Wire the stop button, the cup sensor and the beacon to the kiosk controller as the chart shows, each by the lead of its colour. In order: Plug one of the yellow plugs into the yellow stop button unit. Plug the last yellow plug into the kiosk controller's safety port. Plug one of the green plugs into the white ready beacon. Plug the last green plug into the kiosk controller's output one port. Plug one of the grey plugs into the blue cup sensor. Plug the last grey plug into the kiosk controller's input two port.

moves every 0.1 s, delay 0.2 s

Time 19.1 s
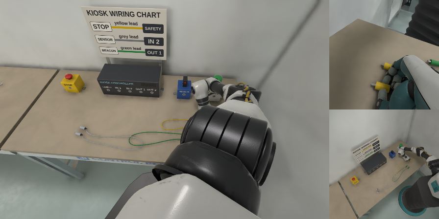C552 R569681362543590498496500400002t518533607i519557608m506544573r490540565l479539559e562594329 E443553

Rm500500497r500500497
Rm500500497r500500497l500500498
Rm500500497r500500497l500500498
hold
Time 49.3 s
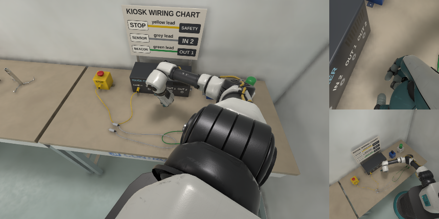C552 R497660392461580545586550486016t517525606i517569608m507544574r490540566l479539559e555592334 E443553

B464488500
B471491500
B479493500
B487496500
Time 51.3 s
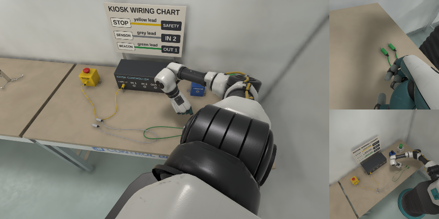C552 R532660371527590534547518414015t517526606i517568608m507544574r490540566l479539559e561588334 E443553

R527523459491525497500
R519522468493518499500
R512516478495512500500
R506507489498506500500
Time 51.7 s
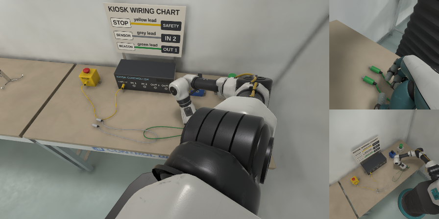C552 R545668352542591507510503401015t517526606i517568608m507544574r490540566l479539559e568585331 E443553

hold
hold
hold
hold
hold
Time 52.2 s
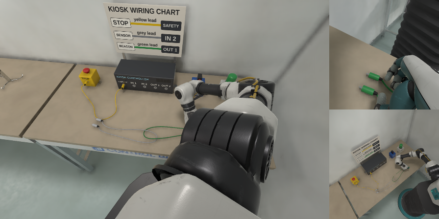C552 R548671348542591502502501400015t517526606i517568608m507544574r490540566l479539559e570587328 E443553

R498499500
hold
hold
hold
R505501500
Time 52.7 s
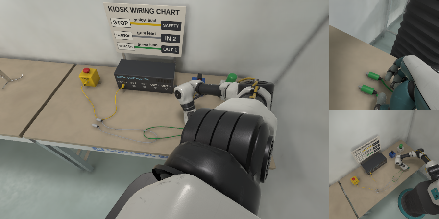C552 R548671348542591501502501400015t517526606i517568608m507544574r490540566l479539559e569587328 E443553

R510505501
R515509502499501499500
R517513502
R513514502
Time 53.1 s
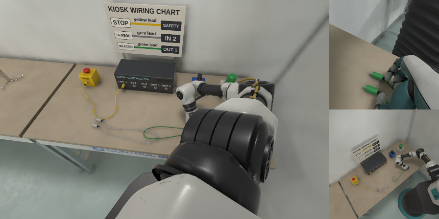C552 R551673348542591501502500400015t517526606i517568608m507544574r490540566l479539559e570587328 E443553

R507513502
R501509503
R499505504
R499505504
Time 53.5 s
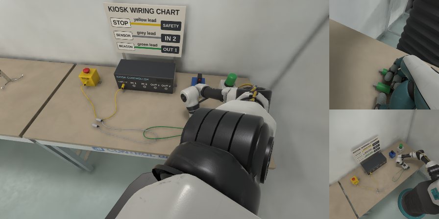C552 R556679350542591500501499400015t517526606i517568608m507544574r490540566l479539559e569591326 E443553

R499506502
R499505499i499502501
Ri500501500
R500499498
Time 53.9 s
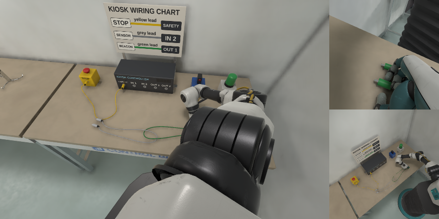C552 R556682351542591500502499400015t517526606i517568608m507544574r490540566l479539559e566594325 E443553

Rm499500501
hold
hold
Rt500505500i500495500
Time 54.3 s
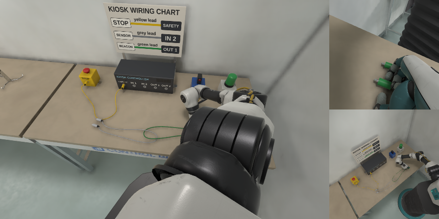C552 R556682351542591500502500400015t517526606i517568608m506543574r490540566l479539559e567595325 E443553

hold
hold
Ri500501500
Ri500501500
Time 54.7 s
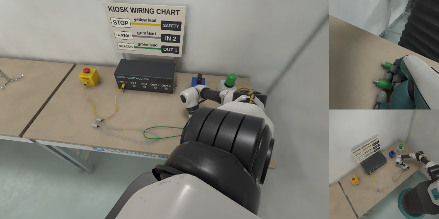C552 R556682351542591500502500400010t518530606i517565608m506543574r490540566l479539559e567595325 E443553

Rt500498500i500499500
Rt500505497i501490496m501500499r500500499l500501499
Rt501514493i503482491m501500497r500500497l500500498
Rt502520489i504479487l501500497
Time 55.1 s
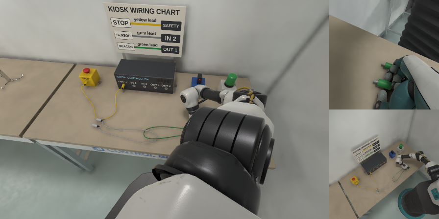C552 R556682351542591500502500400009t518530606i518565608m506543574r490540566l479539559e566595325 E443553

Rt502516492i503486492m500500497r500500497l501500497
Rt501513494i502489496m500500497r500500497
Rt501508497i501493498m500500497r500500497l501500498
Rt501506497i501494498m500500497r500500497l500500498
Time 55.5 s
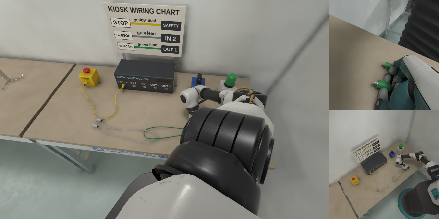C552 R556682351542591500502500400001t518535604i519558605m507543570r490540563l479539556e566595325 E443553

Ri501493497m500500497r500500497l500500498
R499492500m500500497l500500498
R499482501m500500497r500501497l500501498
R498471507501497500500
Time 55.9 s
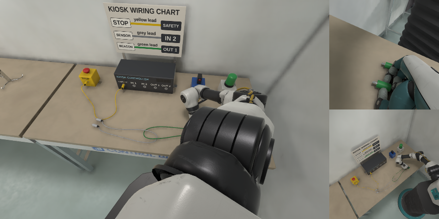C552 R556682351542591500502500400001t518535605i519559607m507543566r491540559l479539554e566595325 E443553

R496464517501493500500t500509496i502490496m500501498
R492466532502486500500r499501499l500501499
R488476546503479500500
R484487543504474501500t501510495i502489494m500501499r499502499l500501499
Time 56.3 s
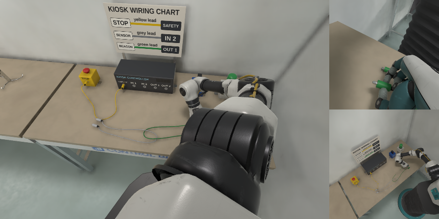C552 R555672354542591504507501400002t518535605i518559607m507544564r491541557l479540552e569586329 E443553

R480495526504472501500t501513494i502487493
R480500508504475501500t501515492i502485491
R483504497503481501500t502517491i502484490
R489504494502488501500t502515492i501486492l500501500
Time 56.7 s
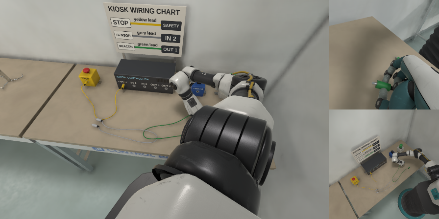C552 R548666371535591524545507411002t518534606i521558607m507545562r490542556l478541551e564586333 E443553

R495502496t502511494i501490494r500501499
Rt502509496i502491496
hold
Ri502491495
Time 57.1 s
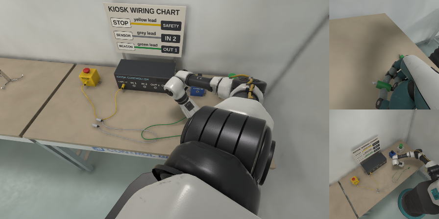C552 R544668371530590531557509419002t518534606i518558607m507545562r490543556l478542551e565588332 E443553

hold
B497498494
B490493481
B483488467
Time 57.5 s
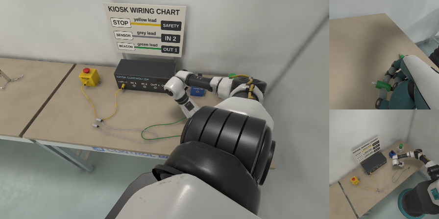C552 R544668371530590531557509419002t518534606i519558608m507545562r490543555l478542551e564588332 E443553

B476484455
B471481448
B470480445
B471481447
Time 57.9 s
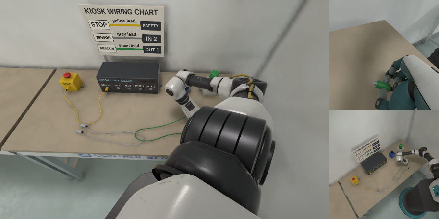C552 R545668371530590531557509418002t518534606i519558607m507545562r490543555l478542551e562588332 E443553

B475483453
B481487464
B489493478
hold
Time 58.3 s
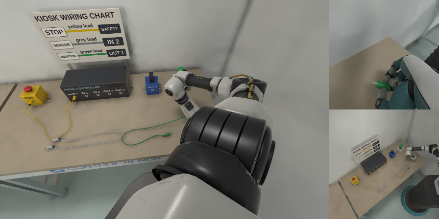C552 R543668370529590531557509418002t518534606i519558607m507545562r490543555l478542551e563588331 E443553

hold
hold
hold
hold
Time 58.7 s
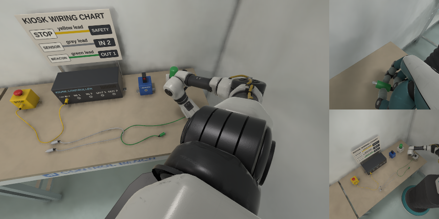C552 R543667371530590531557509418002t518534606i519558607m507545562r490543555l478542551e564588332 E443553

hold
hold
hold
hold
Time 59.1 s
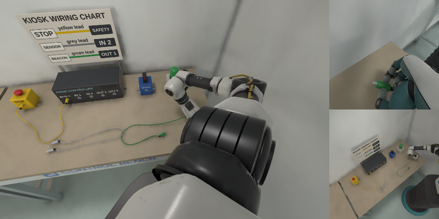C552 R544668371530590531557509418002t518534606i519558607m507545562r490543555l478542551e564588331 E443553

hold
hold
R495500512501494500500
R489501526502487501500
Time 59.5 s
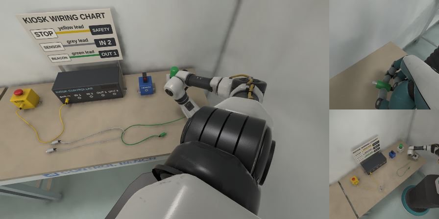C552 R544668371530590531557509418002t518534606i519558607m507545562r490543555l478542551e565588332 E443553

R482502540502480502500t501511495i502489494
R477502549503474503500t501513493i502487492
R475500551503469504500t501515492i502485491
R475499548503466504500t502517490i501484489
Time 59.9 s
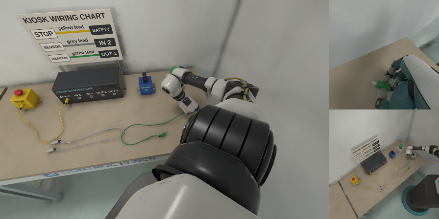C552 R539669384520590538573512433002t518534606i520558608m507545562r490543555l478542551e560592332 E443553

R477498538503466504500t503519488i502482488
R479498528503466505500t503521487i503481487
R482501519502469505500
R485505511501473505500
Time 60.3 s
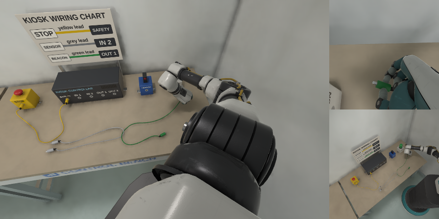C552 R528669403494589545595519475002t518535605i519558607m507545562r490543555l478542551e555594333 E443553

R488507506500479504500
R492505503500485502500
R495502501501492501500t502519489i504482489
Rt502515492i503486492m500500499l500500499
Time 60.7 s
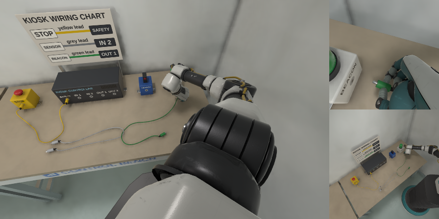C552 R521672408473588539596525509001t518535605i518558607m507545562r490543555l478542551e558592333 E443553

Rt501510495i502490495m500501499r500501499
R500498499500500500500t501509496i502491496m500500499
Ri502491495l501500500
R500498500m500500501r500499501
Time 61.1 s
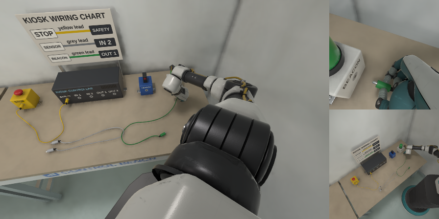C552 R520673408471588539596526514002t518535606i518558607m507545562r490543555l478542550e559592333 E443553

R499498504497500499500
R497498508494501499500
R495498512490501499500
R495498514489501498500
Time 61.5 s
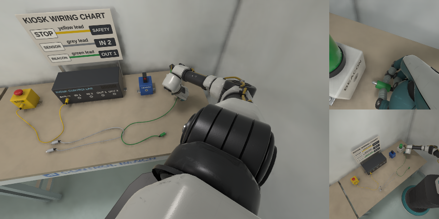C552 R520672409472589536596525513003t518534606i519558608m507546562r490543556l478542550e558592333 E443553

R495497515492501499500
R496497512496501499500
R498497510
R498498508500501500500
